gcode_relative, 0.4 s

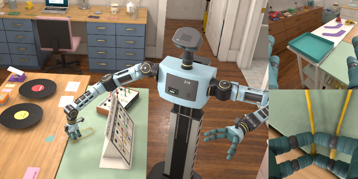R 424 -596 6, 0 -1 -100, 32 95 -1, 0, tips 19 -6 109, 19 7 109, -19 8 108, -19 -8 108. L 545 328 471, 88 -45 -15, -45 -89 0, 112, tips 19 66 131, 19 -66 131, -19 -66 131, -19 66 131. Base. Camera 1577 446 1374, -75 -39 -54, -47 88 2

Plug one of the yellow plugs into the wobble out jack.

T1 G91 G1 X0.3 Y0.1 Z6.9
T1 M100 (thumb) 0.0 2.0 -1.3
T1 M100 (index) 0.0 -1.9 -1.4
T1 M100 (middle) 0.0 -2.0 -2.1
T1 M100 (ring) 0.0 2.2 -1.7
